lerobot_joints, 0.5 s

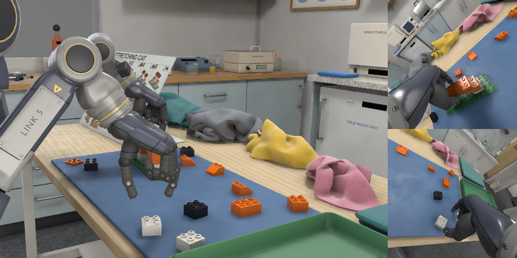R joints -35 -5 22 142 -18 -105 24, 332 -208 84, 0 0 -100, 93 -36 0, 27, tips 15 18 124, 15 76 125, 6 44 75, -10 40 66, -22 39 60. L joints 10 25 -26 112 4 -98 13, 484 120 92, 1 0 -100, -99 11 -1, 16, tips 15 -25 124, 15 -67 126, 7 -44 63, -10 -43 56, -22 -42 50. Torso joints 534. Base. Camera 44 -829 338, 50 84 -22, 86 -51 2
{"right_j1.pos": -34.6, "right_j2.pos": -5.1, "right_j3.pos": 22.5, "right_j4.pos": 142.3, "right_j5.pos": -18.2, "right_j6.pos": -105.0, "right_j7.pos": 24.1, "right_grip.pos": 28, "right_thumb_x.pos": 15.2, "right_thumb_y.pos": 17.6, "right_thumb_z.pos": 124.3, "right_index_x.pos": 15.3, "right_index_y.pos": 76.2, "right_index_z.pos": 125.1, "right_middle_x.pos": 6.2, "right_middle_y.pos": 43.5, "right_middle_z.pos": 74.6, "right_ring_x.pos": -9.9, "right_ring_y.pos": 40.2, "right_ring_z.pos": 66.4, "right_little_x.pos": -21.7, "right_little_y.pos": 39.1, "right_little_z.pos": 60.0, "left_j1.pos": 9.8, "left_j2.pos": 25.3, "left_j3.pos": -26.3, "left_j4.pos": 112.2, "left_j5.pos": 3.8, "left_j6.pos": -97.8, "left_j7.pos": 13.3, "left_grip.pos": 16, "left_thumb_x.pos": 14.8, "left_thumb_y.pos": -25.0, "left_thumb_z.pos": 124.2, "left_index_x.pos": 15.2, "left_index_y.pos": -66.9, "left_index_z.pos": 125.6, "left_middle_x.pos": 6.7, "left_middle_y.pos": -44.5, "left_middle_z.pos": 63.1, "left_ring_x.pos": -9.9, "left_ring_y.pos": -43.0, "left_ring_z.pos": 55.6, "left_little_x.pos": -21.8, "left_little_y.pos": -42.0, "left_little_z.pos": 50.5, "t1.pos": 533.6, "forward.pos": 0.0, "left.pos": 0.0, "turn_left.pos": 0.0}

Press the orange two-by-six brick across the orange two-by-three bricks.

{"right_j1.pos": -34.6, "right_j2.pos": -5.0, "right_j3.pos": 22.5, "right_j4.pos": 142.4, "right_j5.pos": -18.2, "right_j6.pos": -105.1, "right_j7.pos": 24.1, "right_grip.pos": 29, "right_thumb_x.pos": 14.8, "right_thumb_y.pos": 16.8, "right_thumb_z.pos": 124.3, "right_index_x.pos": 15.3, "right_index_y.pos": 76.3, "right_index_z.pos": 125.1, "right_middle_x.pos": 6.1, "right_middle_y.pos": 43.5, "right_middle_z.pos": 75.0, "right_ring_x.pos": -10.6, "right_ring_y.pos": 40.3, "right_ring_z.pos": 65.9, "right_little_x.pos": -21.4, "right_little_y.pos": 38.4, "right_little_z.pos": 60.0, "left_j1.pos": 9.9, "left_j2.pos": 24.9, "left_j3.pos": -26.3, "left_j4.pos": 112.1, "left_j5.pos": 3.7, "left_j6.pos": -97.6, "left_j7.pos": 13.2, "left_grip.pos": 25, "left_thumb_x.pos": 14.7, "left_thumb_y.pos": -20.4, "left_thumb_z.pos": 124.5, "left_index_x.pos": 15.0, "left_index_y.pos": -73.7, "left_index_z.pos": 125.9, "left_middle_x.pos": 6.7, "left_middle_y.pos": -44.0, "left_middle_z.pos": 65.5, "left_ring_x.pos": -10.0, "left_ring_y.pos": -42.1, "left_ring_z.pos": 57.5, "left_little_x.pos": -21.6, "left_little_y.pos": -41.0, "left_little_z.pos": 52.4, "t1.pos": 533.4, "forward.pos": -0.2, "left.pos": 0.1, "turn_left.pos": 0.0}
